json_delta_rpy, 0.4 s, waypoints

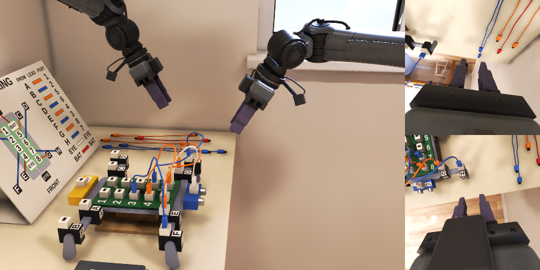R 215 58 165, 0 49 -87, 100 0 0, 30. L 355 268 170, -1 -50 -87, 100 -1 -1, 29. Base. Camera -671 34 504, 92 11 -38, 12 -99 0

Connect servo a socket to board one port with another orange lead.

{"right": {"position": {"x": -8.9, "y": 1.2, "z": 0.0}, "rotation": {"roll": 0.1, "pitch": 0.0, "yaw": 0.0}}, "left": {"position": {"x": 0.3, "y": 0.1, "z": 0.1}}, "base": {"forward": 10.3, "left": -1.5, "turn_left": 0.0}}
